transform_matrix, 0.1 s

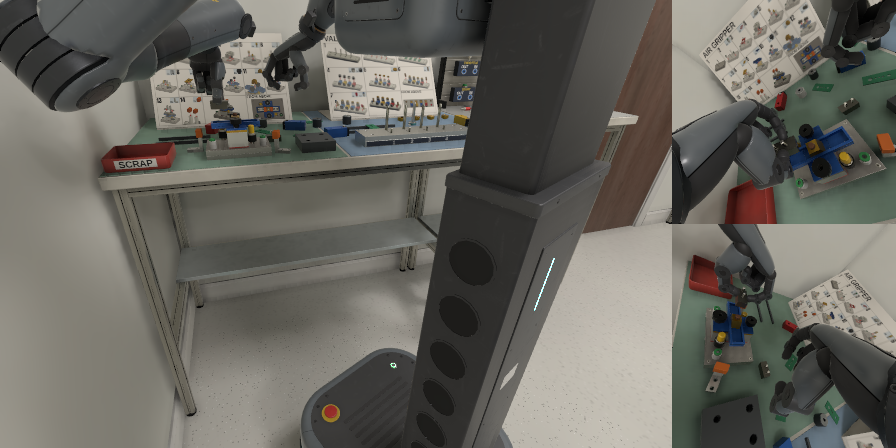R 511 -29 987, 1 1 -100, 89 46 1, 21, tips 17 21 108, 26 72 109, 6 44 75, -13 40 67. L 540 145 966, -1 0 -100, -96 26 1, 4, tips 16 -33 107, 25 -61 109, 6 -45 63, -14 -43 57. Base. Camera -278 454 1104, 68 -55 -48, -63 -78 1
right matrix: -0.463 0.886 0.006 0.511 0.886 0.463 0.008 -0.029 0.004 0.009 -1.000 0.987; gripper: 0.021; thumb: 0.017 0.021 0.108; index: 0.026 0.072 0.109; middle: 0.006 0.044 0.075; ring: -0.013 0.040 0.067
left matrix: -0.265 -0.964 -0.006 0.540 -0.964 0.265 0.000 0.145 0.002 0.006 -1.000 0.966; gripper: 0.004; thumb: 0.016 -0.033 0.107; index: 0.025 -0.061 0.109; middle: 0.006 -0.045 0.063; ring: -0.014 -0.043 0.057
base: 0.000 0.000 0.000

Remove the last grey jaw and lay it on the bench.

right gripper: 0.020
left matrix: -0.265 -0.964 -0.008 0.558 -0.964 0.265 0.000 0.137 0.002 0.008 -1.000 0.967; gripper: 0.000; thumb: 0.020 -0.051 0.097; index: 0.024 -0.043 0.097; ring: -0.013 -0.043 0.057
